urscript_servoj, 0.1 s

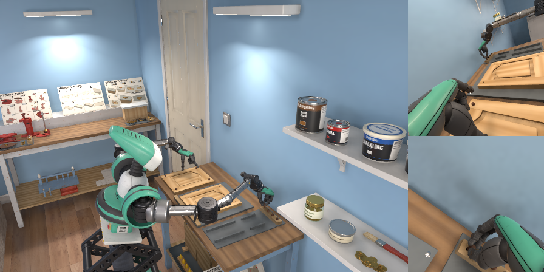R joints 105 29 -83 58 70 -60 26, 764 -180 57, 0 0 -100, 99 11 0, 3, tips 16 37 124, 24 54 125, 6 56 125, -10 42 56, -22 41 51. L joints 136 95 -116 109 135 -54 -41, 495 305 108, 6 -41 -91, -68 65 -34, 72, tips 15 12 123, 15 -105 124, 6 -44 74, -10 -40 66, -21 -40 59. Torso joints 131. Base. Camera -81 -1460 1089, 33 86 -38, 93 -37 -2
servoj([1.8246, 0.5060, -1.4492, 1.0090, 1.2227, -1.0498, 0.4553]) # right
rq_move(247) # right
set_thumb([0.016, 0.037, 0.124]) # right
set_index([0.024, 0.054, 0.125]) # right
set_middle([0.006, 0.056, 0.125]) # right
set_ring([-0.010, 0.042, 0.056]) # right
set_little([-0.022, 0.041, 0.051]) # right
servoj([2.3778, 1.6556, -2.0295, 1.8957, 2.3520, -0.9466, -0.7105]) # left
rq_move(65) # left
set_thumb([0.015, 0.012, 0.123]) # left
set_index([0.015, -0.105, 0.124]) # left
set_middle([0.006, -0.044, 0.074]) # left
set_ring([-0.010, -0.040, 0.066]) # left
set_little([-0.021, -0.040, 0.059]) # left
set_torso([0.131])
set_base([0.000, 0.000, 0.0000])

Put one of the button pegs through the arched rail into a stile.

servoj([1.8338, 0.5026, -1.4431, 1.0036, 1.2271, -1.0624, 0.4485]) # right
rq_move(255) # right
set_thumb([0.016, 0.047, 0.121]) # right
set_index([0.023, 0.050, 0.124]) # right
set_middle([0.006, 0.051, 0.123]) # right
set_ring([-0.010, 0.042, 0.057]) # right
set_little([-0.021, 0.041, 0.051]) # right
rq_move(66) # left
set_thumb([0.015, 0.011, 0.123]) # left
set_index([0.015, -0.106, 0.124]) # left
